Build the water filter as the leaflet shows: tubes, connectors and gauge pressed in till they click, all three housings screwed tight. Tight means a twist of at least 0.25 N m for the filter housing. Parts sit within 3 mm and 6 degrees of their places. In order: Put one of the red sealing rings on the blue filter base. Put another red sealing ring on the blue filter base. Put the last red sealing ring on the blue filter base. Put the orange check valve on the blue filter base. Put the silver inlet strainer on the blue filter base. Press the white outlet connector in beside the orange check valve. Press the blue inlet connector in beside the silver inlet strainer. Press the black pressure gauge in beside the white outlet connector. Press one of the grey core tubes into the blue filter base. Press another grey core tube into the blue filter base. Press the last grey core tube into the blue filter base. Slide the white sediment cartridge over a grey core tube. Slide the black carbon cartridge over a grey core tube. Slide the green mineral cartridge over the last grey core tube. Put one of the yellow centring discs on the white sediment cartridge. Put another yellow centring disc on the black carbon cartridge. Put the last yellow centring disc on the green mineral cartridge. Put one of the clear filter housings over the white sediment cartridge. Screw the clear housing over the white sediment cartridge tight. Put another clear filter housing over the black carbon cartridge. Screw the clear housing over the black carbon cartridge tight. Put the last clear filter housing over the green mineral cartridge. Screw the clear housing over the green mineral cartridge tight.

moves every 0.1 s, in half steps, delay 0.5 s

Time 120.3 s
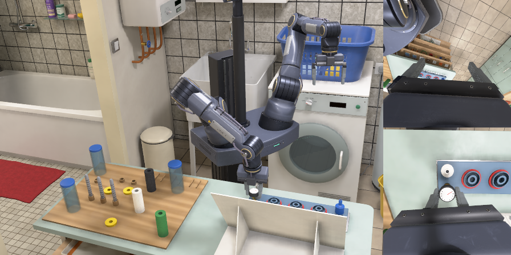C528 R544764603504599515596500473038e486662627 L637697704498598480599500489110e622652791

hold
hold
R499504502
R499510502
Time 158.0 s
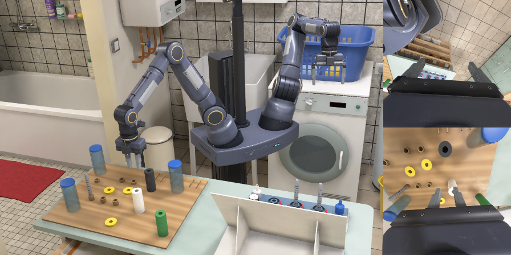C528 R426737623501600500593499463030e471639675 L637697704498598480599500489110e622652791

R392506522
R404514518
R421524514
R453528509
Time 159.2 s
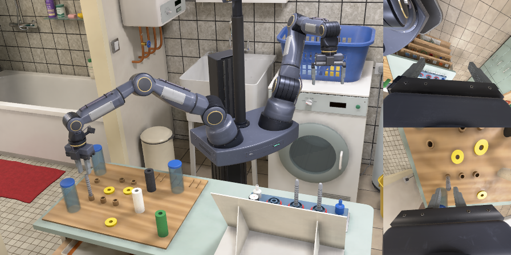C528 R374747634501600500593499462030e439669673 L637697704498598480599500489110e622652791

R506498499
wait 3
R502508501
R504518501
R506534499
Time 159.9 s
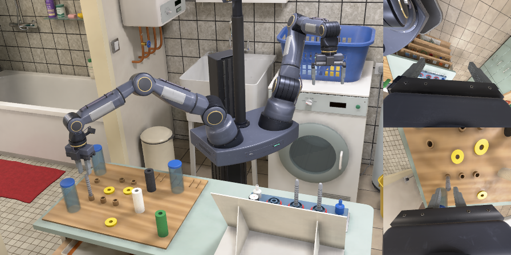C528 R375747633500600500593500462030e439668673 L637697704498598480599500489110e622652791

R502546497
R503552499
R502546501
R500534500
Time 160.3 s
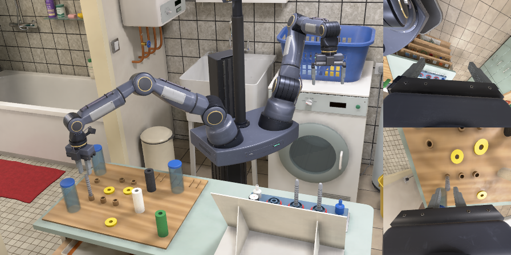C528 R375747633500600500593500462030e439669673 L637697704498598480599500489110e622652791

R500520500
hold
R502500501
hold
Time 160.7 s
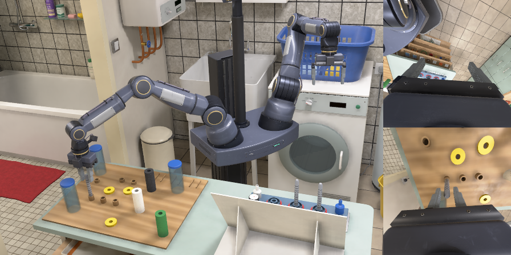C528 R375758633500600500593500462030e437673672 L637697704498598480599500489110e622652791

hold
R502498501500498500477
hold
hold
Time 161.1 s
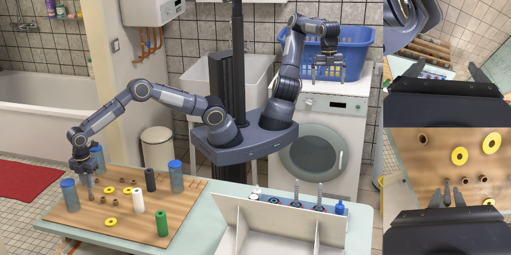C528 R375762633500600500593500462030e436674672 L637697704498598480599500489110e622652791

hold
hold
hold
R502490501
R500476500
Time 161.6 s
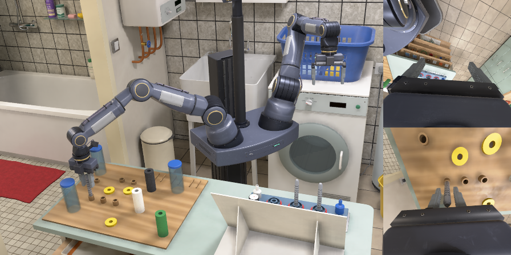C528 R375762633500600500593500463028e436674672 L637697704498598480599500489110e622652791

R506458499
R516444498
R542444494e528448512
R575458488e543432512
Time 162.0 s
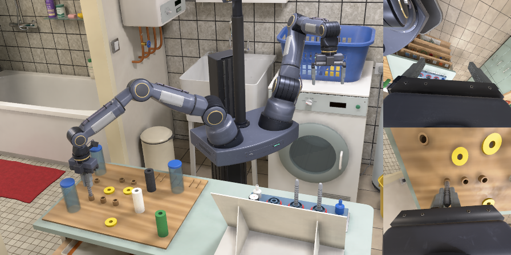C528 R375762633500600500593500463014e436674672 L637697704498598480599500489110e622652791

R598474483e553428507
R609484481e558434503
R609488481e558442500
R609488481e556448499
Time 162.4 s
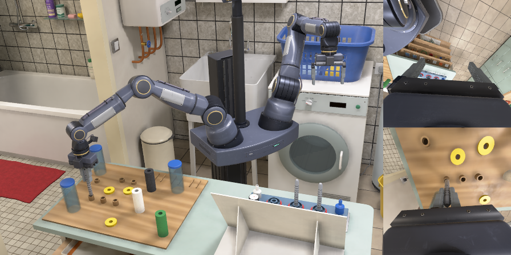C528 R376754633500600500593500463014e439670672 L637697704498598480599500489110e622652791

R612490481
R610490482
R612490481
R608492478
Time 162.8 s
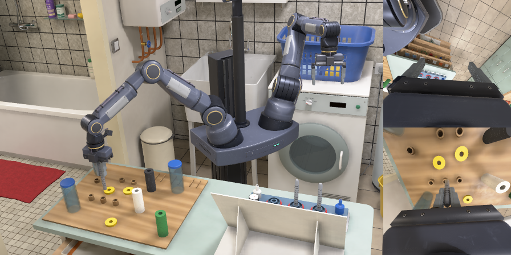C528 R395748629500600500593500463014e450655674 L637697704498598480599500489110e622652791

R610492480
R608492483
R609494484
R605494486
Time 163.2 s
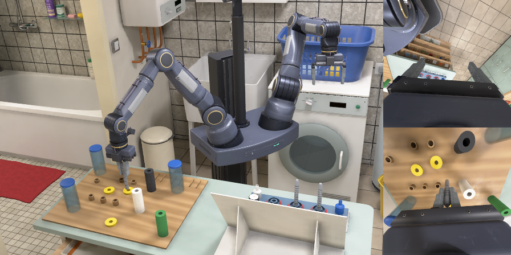C528 R419746625500600500593500463014e463643674 L637697704498598480599500489110e622652791

R607492485
R607492485
R609494484
R608492483
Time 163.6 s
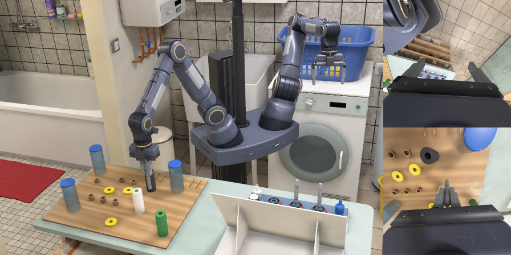C528 R444745621500600500593500463014e474637674 L637697704498598480599500489110e622652791

R604490481
R607492480
R604494481
R604492481e462526460
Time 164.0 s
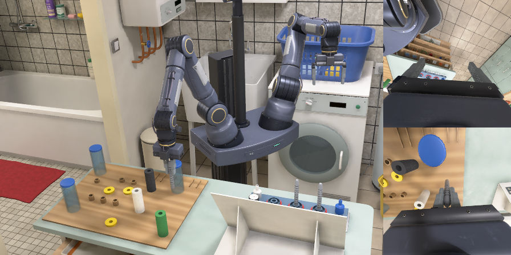C528 R467743618500600500593500463014e481634676 L637697704498598480599500489110e622652791

R607492480e460534444
R607494480
R609494481
R609492484
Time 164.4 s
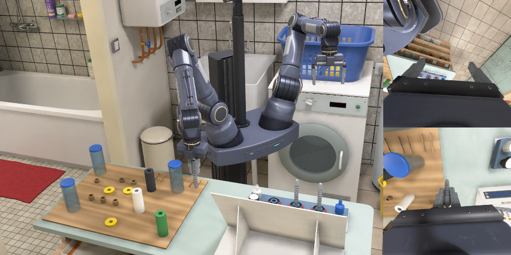C528 R491741614500600500593500463014e481634674 L637697704498598480599500489110e622652791

R609490484
R610490482
R609496481e545542415
R606506482e556544417
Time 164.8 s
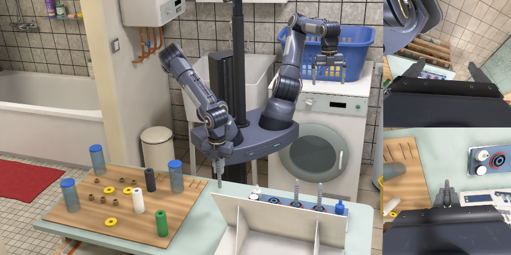C528 R514740609500600500593500463014e473641663 L637697704498598480599500489110e622652791

R597522485e561542427
R581540487e560542439
R552544491e543536457
R521536497
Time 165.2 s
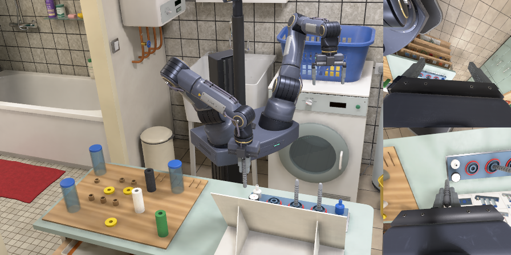C528 R539738606500600500593500463014e478649644 L637697704498598480599500489110e622652791

R503524502
R496512502
hold
hold
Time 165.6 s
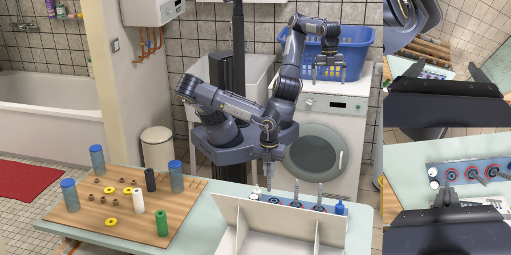C528 R560743602500600500593500463014e491659627 L638697704498598480599500489110e622652791

hold
hold
hold
R498500503
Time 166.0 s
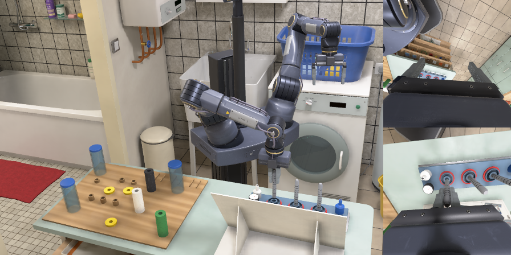C528 R563749601500600500593500463014e494662624 L637697704498598480599500489110e622652791

R495500504
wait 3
R501504503
R501510503
R499516504
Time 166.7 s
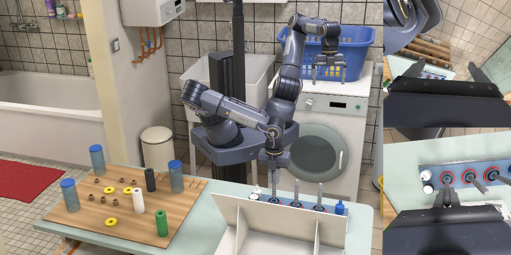C528 R563749602500600500593500463014e493662624 L638697704498598480599500489110e622652791

R499518504
R499516502
R499512502
hold
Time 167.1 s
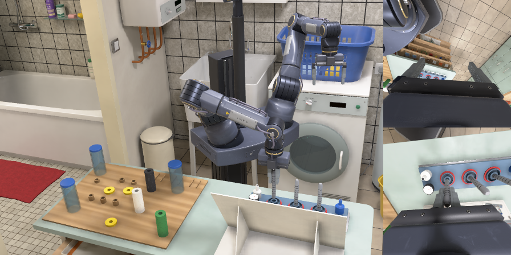C528 R563751602500600500593500463014e494662624 L638697704498598480599500489110e622652791

R498502503
hold
hold
R498504503
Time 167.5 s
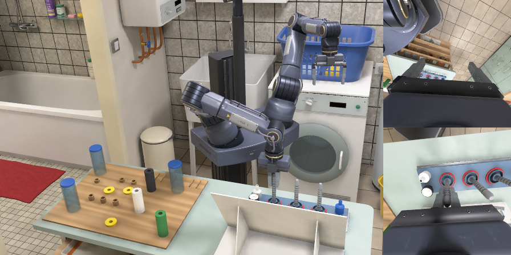C528 R563754602500600500593500463014e494663623 L638697704498598480599500489110e622652791

R498510503
R498514503
R498514503
hold
hold
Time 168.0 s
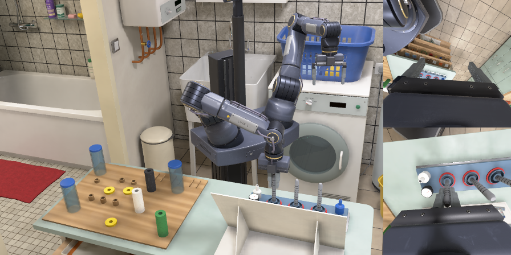C528 R563755602501600499593499463014e494664623 L637697704498598480599500489110e622652791

R498502503502500501509
R498498503
R497494505
R497490505
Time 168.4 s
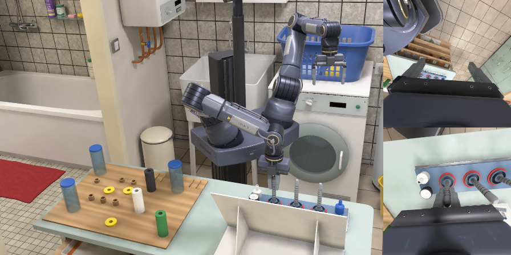C528 R563757602500600499593499463014e495664622 L637697704498598480599500489110e622652791

R498490503500500500509
R498492503500500500509
hold
R499500502502500501509
hold
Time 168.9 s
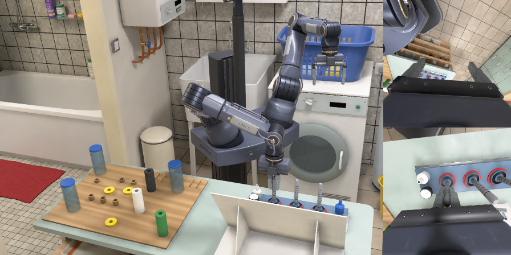C528 R563757602500600500593500463014e495664622 L638697704498598480599500489110e622652791

hold
R499498502500502500490
hold
R499498502500500500500
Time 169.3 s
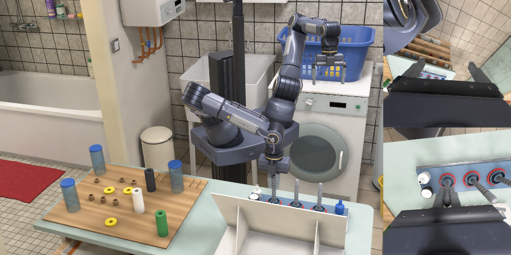C528 R563756602500600500593500463015e495664623 L637697704498598480599500489110e622652792

R499496502
R499488502e494500501
R498478503e492496504
R498474503
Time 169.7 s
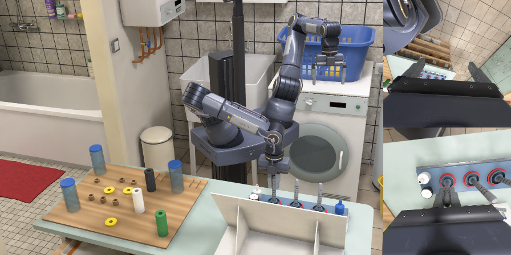C528 R563756602500600500593500463014e495664622 L637697704498598480599500489110e622652791

R497474501
R500482500
R499490502
hold
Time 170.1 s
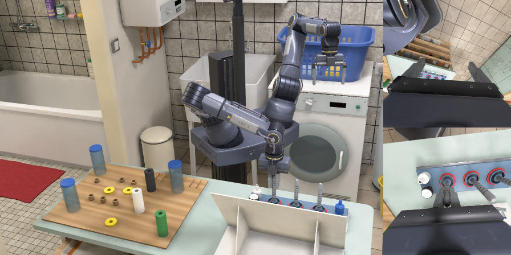C528 R563754602500600500593500463014e494664623 L638697704498598480599500489110e622652791

hold
hold
R499498502
hold
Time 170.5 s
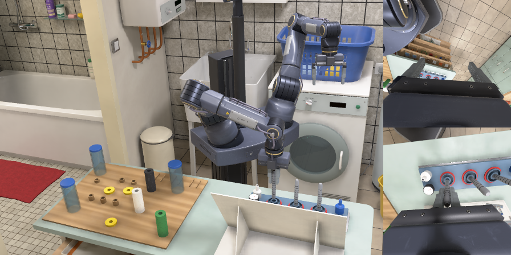C528 R563750602500600500593500463014e494662624 L637697704498598480599500489110e622652791

hold
R499504502
R499512502
R499516502
R499516502
R499514502
R501512503
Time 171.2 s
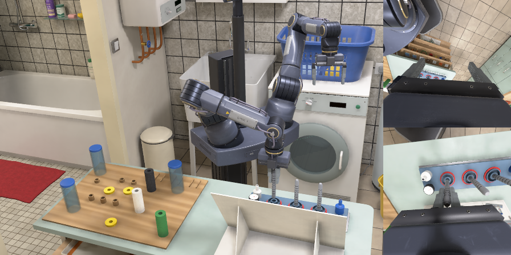C528 R563750602500600500593500463013e494662624 L637697704498598480599500489110e622652791

hold
R499502502
hold
hold
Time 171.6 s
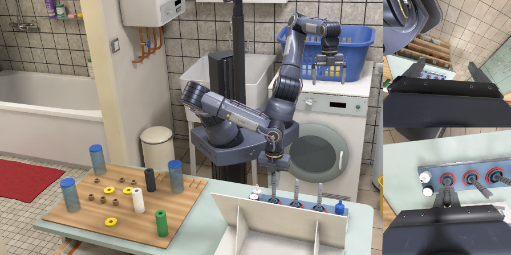C528 R563753602500600500593500463013e494663623 L638697704498598480599500489110e622652791

R498504503
R498512503
R498516503
R498514503
R498510503
